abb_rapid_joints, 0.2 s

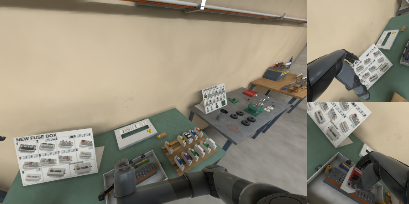R joints 29 23 -77 112 -4 -84 75, 403 80 971, 0 -1 -100, 97 23 0, 39, tips 16 19 124, 26 74 125, 6 74 124, -14 43 56. L joints -21 73 49 122 91 -84 2, 430 466 1301, 0 0 -100, -97 26 0, 96, tips 17 13 122, 29 -106 123, 6 -107 125, -18 -107 121. Torso joints 832. Base. Head -14 34. Camera 136 -21 1605, 80 -20 -56, -25 -97 0
T_ROB_R: MoveAbsJ [28.7,22.7,-77.4,112.0,-3.6,-83.6,75.4], vmax, fine, tool0;
T_ROB_R: g_MoveTo 39.2;
T_ROB_R: Set_thumb [16.3,18.7,123.5];
T_ROB_R: Set_index [26.0,74.3,124.7];
T_ROB_R: Set_middle [5.6,74.5,124.4];
T_ROB_R: Set_ring [-13.6,43.3,55.9];
T_ROB_L: MoveAbsJ [-21.3,73.4,49.0,122.1,90.7,-84.2,1.7], vmax, fine, tool0;
T_ROB_L: g_MoveTo 96.0;
T_ROB_L: Set_thumb [16.9,12.7,121.9];
T_ROB_L: Set_index [29.1,-106.0,123.5];
T_ROB_L: Set_middle [5.6,-107.0,124.6];
T_ROB_L: Set_ring [-18.0,-107.0,121.0];
Set_torso [831.7];
Set_base [0.0,0.0,0.0];
Set_head [-14.4,34.3];

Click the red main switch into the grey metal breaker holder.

T_ROB_R: MoveAbsJ [29.4,16.5,-79.8,106.6,-5.1,-84.4,77.6], vmax, fine, tool0;
T_ROB_R: g_MoveTo 24.7;
T_ROB_R: Set_thumb [18.9,44.7,117.3];
T_ROB_R: Set_index [25.1,61.9,122.4];
T_ROB_R: Set_middle [5.6,61.0,120.4];
T_ROB_R: Set_ring [-13.4,43.4,55.9];
T_ROB_L: MoveAbsJ [-21.2,73.4,49.1,122.1,90.8,-84.3,1.8], vmax, fine, tool0;
T_ROB_L: Set_thumb [16.8,12.6,122.0];
T_ROB_L: Set_middle [5.6,-106.9,124.6];
